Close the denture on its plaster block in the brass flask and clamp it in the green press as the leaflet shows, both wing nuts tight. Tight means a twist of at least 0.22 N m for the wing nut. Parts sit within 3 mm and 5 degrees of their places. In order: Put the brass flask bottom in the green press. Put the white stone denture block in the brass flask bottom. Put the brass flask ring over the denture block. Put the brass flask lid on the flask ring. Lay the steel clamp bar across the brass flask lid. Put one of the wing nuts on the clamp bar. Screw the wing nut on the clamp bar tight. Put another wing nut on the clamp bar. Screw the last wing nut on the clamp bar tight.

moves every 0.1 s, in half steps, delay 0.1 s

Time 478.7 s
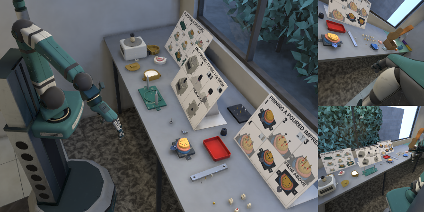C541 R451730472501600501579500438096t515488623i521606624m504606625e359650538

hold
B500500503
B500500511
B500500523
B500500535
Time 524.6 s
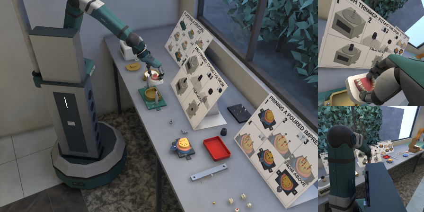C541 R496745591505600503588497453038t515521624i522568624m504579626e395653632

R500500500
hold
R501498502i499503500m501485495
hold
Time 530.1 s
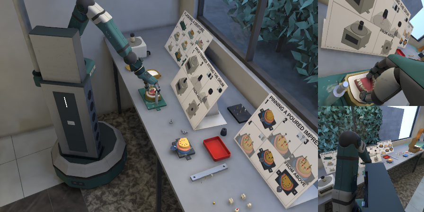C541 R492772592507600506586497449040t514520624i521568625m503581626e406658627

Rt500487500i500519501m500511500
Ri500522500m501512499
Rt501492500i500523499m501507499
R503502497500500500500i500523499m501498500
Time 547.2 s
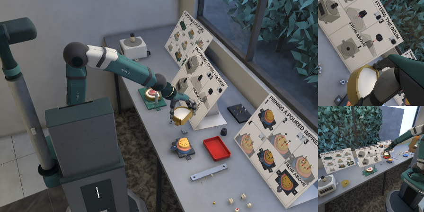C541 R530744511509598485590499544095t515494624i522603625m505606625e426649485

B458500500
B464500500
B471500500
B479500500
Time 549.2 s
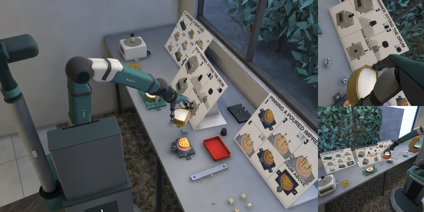C541 R527744514512598487575500566096t515493624i521602625m505605626e433649463

R464496586502478499500
R462496585500480500500
R463496582501480502500
R465496582500480500500
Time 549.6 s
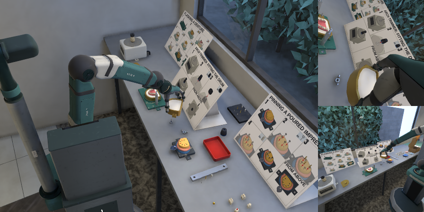C541 R520744532514598489564499577096t515493624i521602625m505605626e435649467

R465496582502480499500
R463496584502482499500
R461498583501482502500
R461498583500482500500
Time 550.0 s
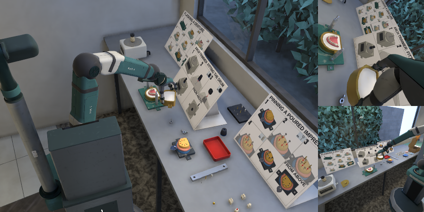C541 R513744549516598491552499585096t515493624i521602625m505605626e438650472

R460496581502482499500
R460494581502484499500
R462496581502484499500
R464498580500486500500
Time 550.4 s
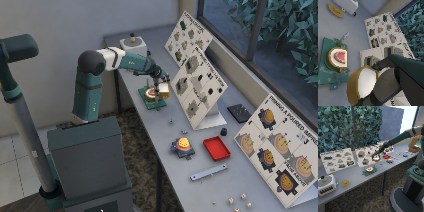C541 R505744566517598493540499592096t515493624i521602625m505605626e441652479

R464496580500486500500
R465496582502486499500
R462496581502486499500
R461498579500486500500
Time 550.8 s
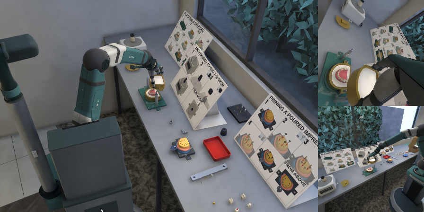C541 R498744583517598495530500595096t515493624i521602625m505605626e443655488

R463496578500488500500
R466496579502488499500
R466496579502488499500
R466496575502490499500
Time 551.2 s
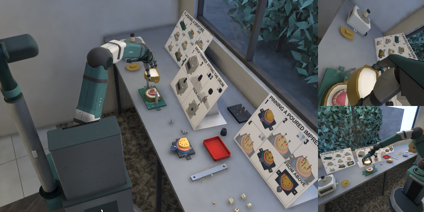C541 R491745600518598496520500598096t515493624i521602625m505605626e444660499

R472494557502492499500
R480494537
R487494518
R496496506500500500500
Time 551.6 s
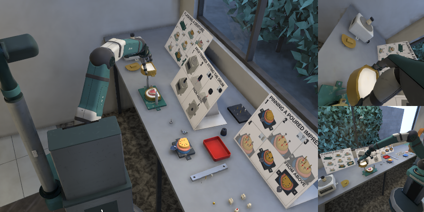C541 R485744613518598498514500599096t515493624i521602625m505605626e444665507

R500494500
R499494498502500499500
hold
hold
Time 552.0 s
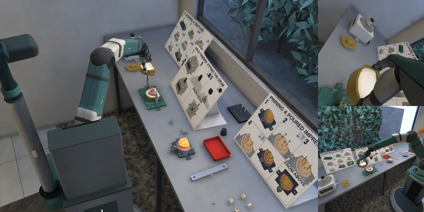C541 R484744614518598498514499599096t515493624i521602625m505605626e444665507

hold
hold
hold
R501494497
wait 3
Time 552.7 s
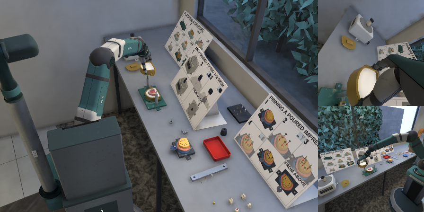C541 R484744614518598499514499599096t515493624i521602625m505605626e444665507

B499500500
B491500500
B480500500
R502492495500500500500 B475500500
B481500499
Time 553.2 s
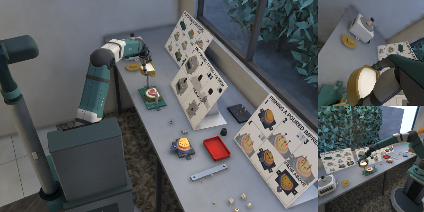C541 R486745610518598498514499599096t515493624i521602625m505605626e446665503

hold
R497500503
Rt501540501i497477504m502484501
hold
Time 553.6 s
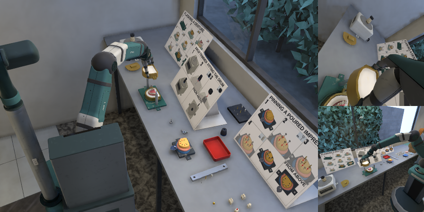C541 R488744606518598498514499599096t515493624i521602625m505605626e447665499

hold
hold
R502496493
R504496483499500498500
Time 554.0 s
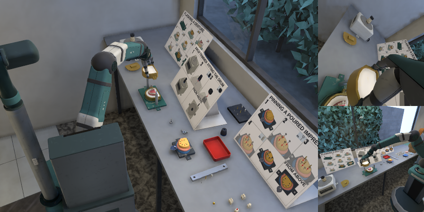C541 R488744606518598498514499599096t515493624i521603625m505605626e447665499

R507496474500500496500
R509500467500498496500
R510502464500498496500
R513506465499500496500
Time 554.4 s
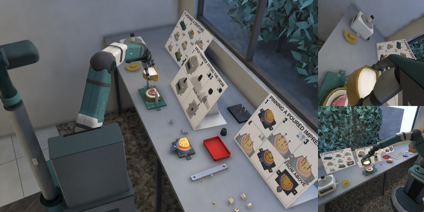C541 R489745601520598499513498599096t515493624i521603625m505605626e447663495

R512514470
R510522475499502498500
R506528483
R505532490
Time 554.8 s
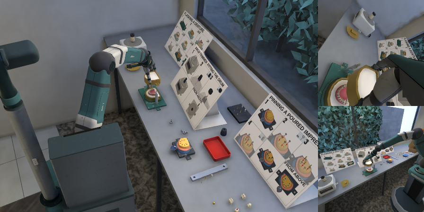C541 R491749594522598498514499599096t515493624i521603625m505605626e447661492

R502534495
R501534497
R499534498
R499534498
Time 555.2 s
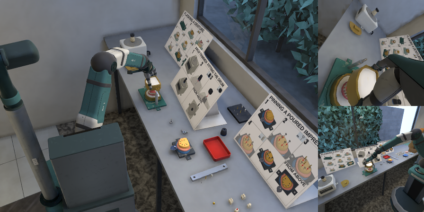C541 R492757593522598498514499599096t515493624i521603625m505605626e448663494

R500526500
R500514500
R499504498
hold
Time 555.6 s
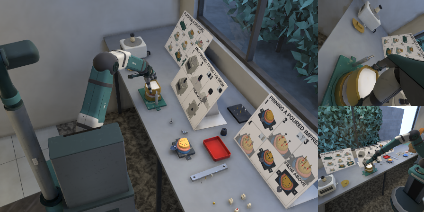C541 R492763593522598498514499599096t515493624i521603625m505605626e449664497

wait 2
R499498498
R499500496
R499502496
R499502498
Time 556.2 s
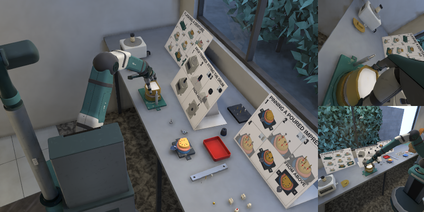C541 R492764593522598498514499599096t515493624i521603625m505605626e449665497

R500502500
R500502500
R499502498
R497502499
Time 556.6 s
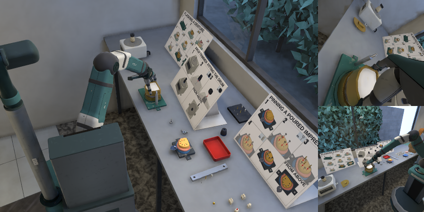C541 R492765593522598498514499599096t515493624i521603625m505605626e450665498

R499502498
R499502498
R499504498
R500502500
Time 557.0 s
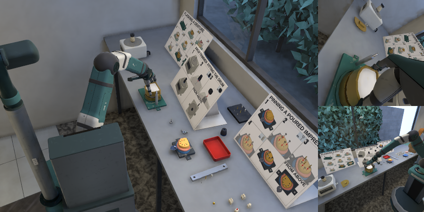C541 R492767593522598498514499599096t515493624i521603625m505605626e450665498

R502502499
R501502497
R499502498
R499504498
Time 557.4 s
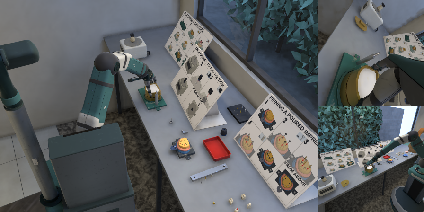C541 R492768593522598498514499599096t515493624i521603625m505605626e450666499

R501504497
R501502497
R499504498
R501506497
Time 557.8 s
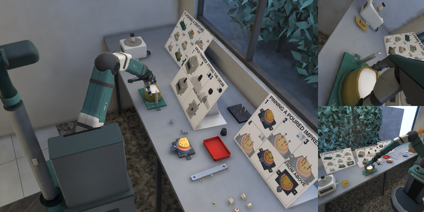C541 R492769593522598499514498599096t515493624i521603625m505605626e450666499

R501506497
R500496500500500500500
hold
hold
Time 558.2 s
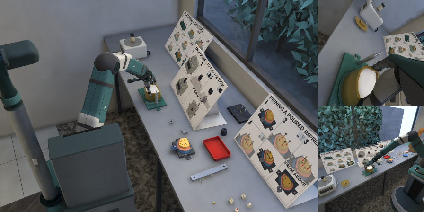C541 R491769593522598499514498599096t514493624i520603625m504605626e450666499

R501498497
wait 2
R503500497t501533502i499481504m501487501
Rt500512502i499493502m501495500
Rt500499500i500501500m500501500
Rt500497499i499503499m500503498
R501500497t500496499i499504498m500505497
Rt500492496i500508496m500508495
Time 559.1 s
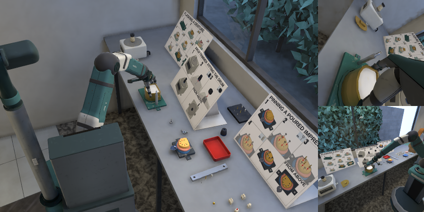C541 R492769593522597499514498599096t515490623i521606624m504607625e450666499

Rt500493497i500507495
Rt501496498i500507495m500501500
Ri500502498m500497502
Ri500499501
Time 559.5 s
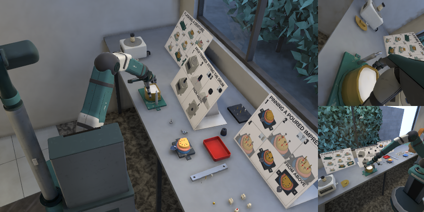C541 R492769592522597499514498599096t515483621i521612620m504613622e450666499

hold
hold
hold
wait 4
R500490500
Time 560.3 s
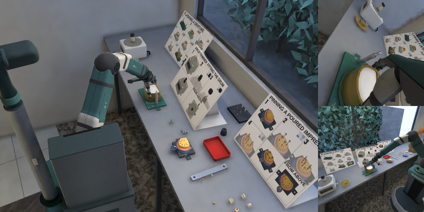C541 R492769592522597499514498599096t515483620i521611622m504610623e450666499

R500476500
R502458499
R502444499t500504502i501493503m500493502
R501436504t500511504i501488504m500487502
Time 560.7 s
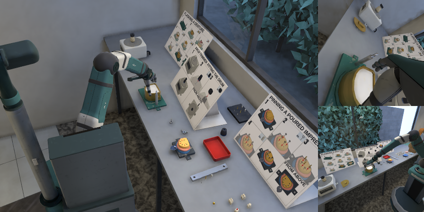C541 R492764592522597499514498599096t515483620i521611622m504610623e449664497

R499436509i500488503
R496446523498498501500t500509502m500487500
R491456540498496501500t500506501i500493500m500495500
R490470553500494500500i500495500m500495500
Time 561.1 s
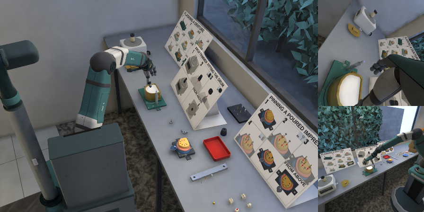C541 R492751595522598499513498599088t515494624i521598625m504597625e448662493

R491480561500494500500t500505500i500495500m500496500
R492488563500494500500i500496500
R488492564502494499500t500504500
R487494563502494499500t500504500
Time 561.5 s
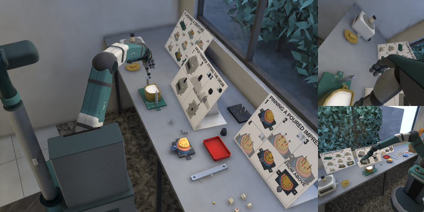C541 R490746607522598499509499600076t516500625i521591625m504590625e448667501

R488496560500494500500t500502500i500498500m500499500
R490498548t500511500i500492500m500496500
R492498531502498499500t500503500i500497500m500498500
R497496514t499500500i500502500m500501500
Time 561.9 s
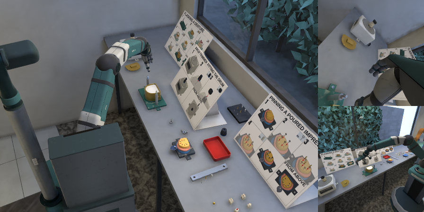C541 R487745620522598500505499600068t516505625i521587625m504589625e449675509

hold
Rt500497500
hold
R497500499
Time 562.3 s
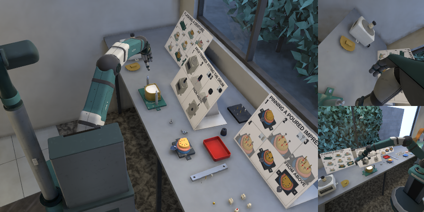C541 R487745622522597501505498600069t515505625i521589625m504589625e449676510

R498500501500500500500
R498500501 B501500498
R497500499 B501500496
R496500500 B501500495
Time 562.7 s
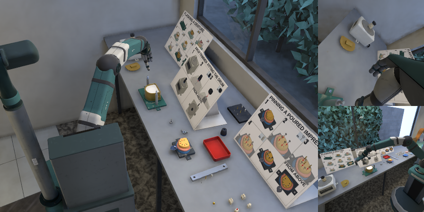C541 R487745622522597501505498600070t515504625i521589625m504589625e449676511

R493500498500498500500 B501500494
R489500500 B502500493
R487500500500498500500 B503500492
R485500499500498500500 B503500491
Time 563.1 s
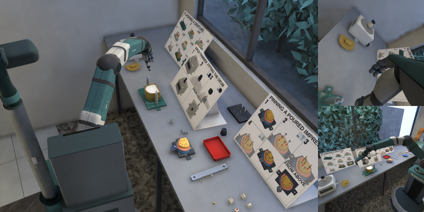C541 R488745621522597500506498600070t515504625i521589625m504589625e450675510

R481500501500496500500 B503500489
R478498500500496500500 B503500488
R477498500500496500500 B504500487
R473500502500496500500 B504500487
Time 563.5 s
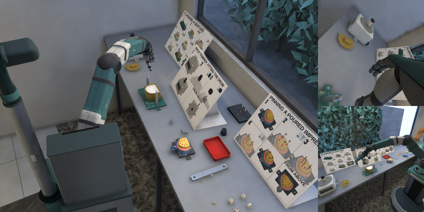C541 R490745621523597500507498600070t515504625i521589625m504589625e450674511

R471502502500496500500 B504500485
R468500501500494500500 B505500484
R466498500500494500500 B505500483
R463500503500494500500 B505500483
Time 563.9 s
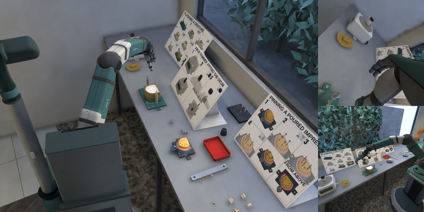C541 R491745620523597500508498600070t515504625i521589625m504589625e450672511

R460500502500494500500 B506500481
R458500503498494501500 B506500480
R456500504498492501500 B506500480
R452500503500492500500 B506500480
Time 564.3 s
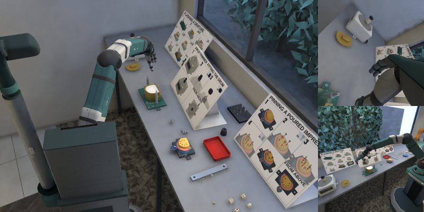C541 R493745620523597499509499600070t515504625i521589625m504589625e450671512

R450500504500492500500 B506500478
R451500506500492500500 B507500477
R450500504500492500500 B507500477
R446500505500492500500 B507500477
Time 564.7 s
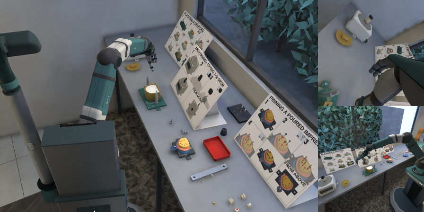C541 R494745619523597499509498600070t515504625i521589625m504589625e451669512

R444500504500492500500 B507500477
R445500506500492500500 B507500476
R445500506500490500500 B507500476
R445498506500490500500 B507500475
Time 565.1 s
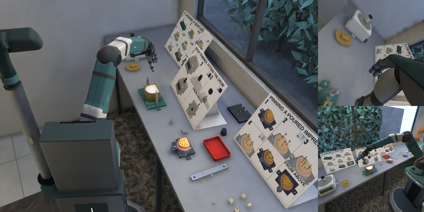C541 R494745619523597500510498600070t515504625i521589625m504589625e451666513

R442500505498490501500 B507500475
R440500505500490500500 B508500475
R440500505500490500500 B508500475
R441500507501492502500 B507500475
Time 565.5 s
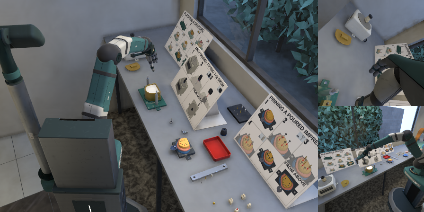C541 R494745619524597500509498600070t515504625i521589625m504589625e451664513

R441500507501492502500 B507500475
R441498507500490500500 B508500476
R441502507498490501500 B508500476
R441500507498490501500 B507500476
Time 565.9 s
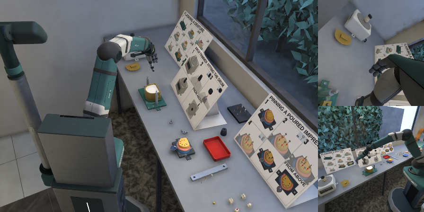C541 R494745619523597499510498599070t515504625i521589625m504589625e451662514

R442500505500490500500 B507500476
R443500507500490500500 B507500476
R443500509500490500500 B507500477
R443498509501492502500 B506500478
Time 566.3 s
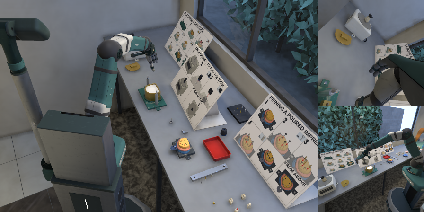C541 R494745619523597499510499600070t515504625i521589625m504589625e452661515

R443498507501492502500 B506500478
R445502506500490500500 B506500479
R449502506500490500500 B506500480
R449500506500492500500 B506500480
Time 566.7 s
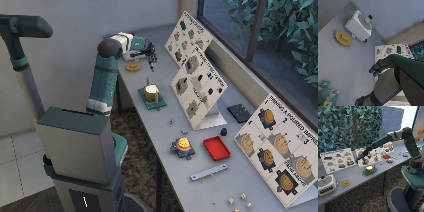C541 R494745619523597500509498600070t515504625i521589625m504589625e452659515

R451498506501492502500 B506500481
R453500507498492501500 B506500482
R453500507498492501500 B505500483
R455500506501494502500 B505500484
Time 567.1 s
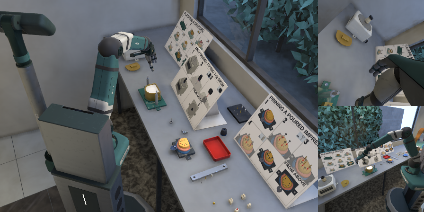C541 R493745620523597499509499600070t515504625i521589625m504589625e452658516

R459498505501494502500 B504500485
R462500506500494500500 B504500486
R463500505500494500500 B504500487
R466500506500494500500 B504500488
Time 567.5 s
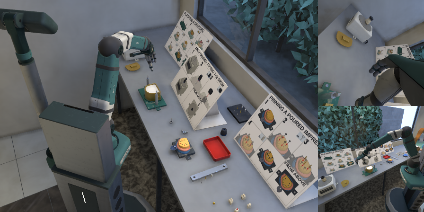C541 R492745620522597500508498600070t515504625i521589625m504589625e453657516

R470500505500494500500 B503500489
R470500505500494500500 B503500491
R472500504 B503500492
R476500505500496500500 B502500493
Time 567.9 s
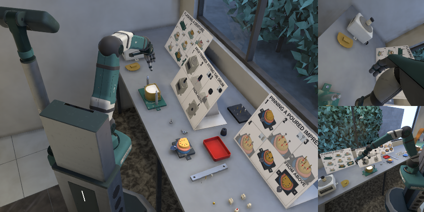C541 R491745621522597500507498600070t515504625i521589625m504589625e453657516

R480500503 B502500494
R484498502500498500500 B501500495
R486500503500498500500 B501500496
R488500502500498500500
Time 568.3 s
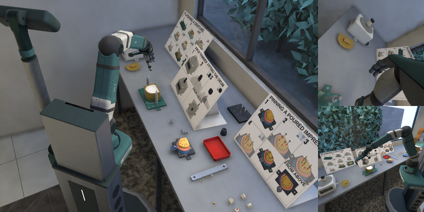C541 R490745621522597500507498600070t515504625i521589625m504589625e453657516

R491500504
R493500503
R493500503500498500500
R496500501
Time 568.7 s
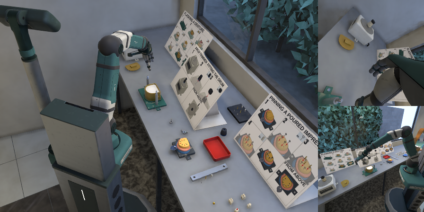C541 R489745621522598501506498600070t515504625i521589625m504589625e453657516

hold
hold
R493500509500498500500t500509500i500489500m500489500
R484500521500496500500t500510500i500488500m500488500
R474502538500492500500t500510500i500495500m500494500
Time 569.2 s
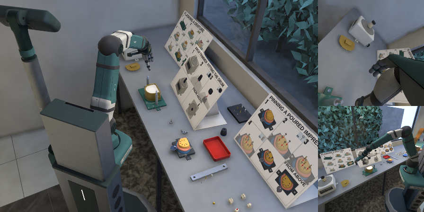C541 R488745622522597501504498600066t515506625i521587625m504587625e452657517

R466504551500490500500t500502500i500497500m500496500
R461508560498488501500t500502500
R459512560500488500500t500499500i500499500m500499500
R458514559500490500500t500509499i500494500m500498500
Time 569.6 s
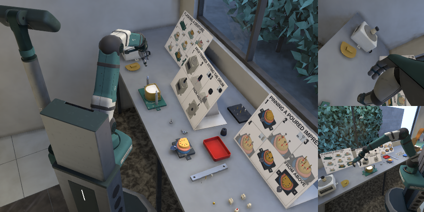C541 R481746633522597501498499600050t515514625i521579625m504578625e452661524

R458514559500490500500t500501500i500499500m499500500
R460518558500490500500t500509498i500494499m500496499
R459522556500490500500t500498500i500502500m500501500
R460526553500492500500m500501500
